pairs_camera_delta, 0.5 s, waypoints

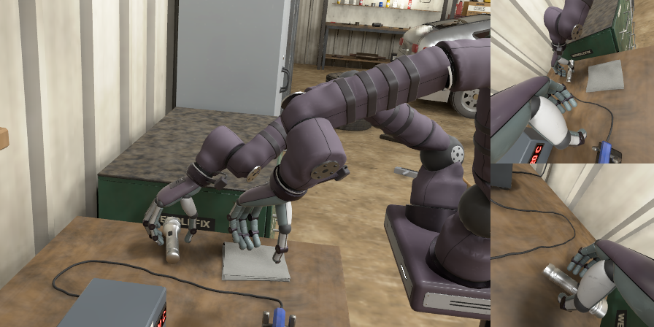R -168 176 1209, -7 95 32, -97 1 -24, 48, tips 15 10 139, 21 73 140, 4 73 140, -13 74 136, -27 76 121. L 37 156 946, -7 94 32, 62 29 -73, 47, tips 15 -11 139, 21 -73 140, 4 -74 140, -12 -75 136, -27 -77 121. Camera 1482, 7 -94 -32

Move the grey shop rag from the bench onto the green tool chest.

R: position x=+45 y=-28 z=-32 rotation rx=+1.4 ry=-17.5 rz=-5.8 grip=+1 thumb thumb_x=+0 thumb_y=+0 thumb_z=+0 index index_x=+0 index_y=+1 index_z=+0 middle middle_x=+0 middle_y=+1 middle_z=+0 ring ring_x=+0 ring_y=+1 ring_z=+0 little little_x=+0 little_y=+1 little_z=+0 | L: position x=+1 y=+0 z=+0 thumb thumb_x=+0 thumb_y=+0 thumb_z=+0 index index_x=+0 index_y=+0 index_z=+0 middle middle_x=+0 middle_y=+0 middle_z=+0 ring ring_x=+0 ring_y=+0 ring_z=+0 little little_x=+0 little_y=+0 little_z=+0
